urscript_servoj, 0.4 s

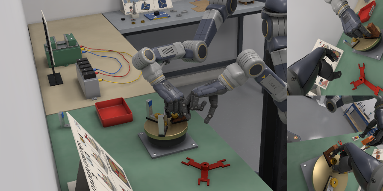R joints -35 66 11 33 28 -100 -90, 480 172 959, 0 0 -100, -58 82 0, 11, tips 4 29 125, 25 65 126, 7 45 70, -10 41 62, -22 41 56. L joints 74 36 -43 112 56 -86 -39, 471 361 1042, 33 13 -93, -83 51 -23, 42, tips 15 -18 125, 24 -76 125, 6 -75 125, -10 -40 66, -21 -39 59. Torso joints 622. Base. Camera 921 1373 1673, -24 -87 -44, -95 30 -8
servoj([-0.6089, 1.1535, 0.1858, 0.5765, 0.4857, -1.7527, -1.5673]) # right
rq_move(226) # right
set_thumb([0.004, 0.029, 0.125]) # right
set_index([0.025, 0.065, 0.126]) # right
set_middle([0.007, 0.045, 0.070]) # right
set_ring([-0.010, 0.041, 0.062]) # right
set_little([-0.022, 0.041, 0.056]) # right
servoj([1.2973, 0.6357, -0.7476, 1.9530, 0.9714, -1.4962, -0.6845]) # left
rq_move(143) # left
set_thumb([0.015, -0.018, 0.125]) # left
set_index([0.024, -0.076, 0.125]) # left
set_middle([0.006, -0.075, 0.125]) # left
set_ring([-0.010, -0.040, 0.066]) # left
set_little([-0.021, -0.039, 0.059]) # left
set_torso([0.622])
set_base([0.000, 0.000, 0.0000])

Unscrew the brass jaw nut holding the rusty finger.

rq_move(255) # right
set_thumb([0.016, 0.036, 0.123]) # right
set_index([0.016, 0.057, 0.123]) # right
set_thumb([0.015, -0.018, 0.124]) # left
set_index([0.024, -0.075, 0.125]) # left
set_middle([0.006, -0.076, 0.125]) # left
set_little([-0.021, -0.040, 0.059]) # left
set_base([0.000, 0.000, -0.0002])
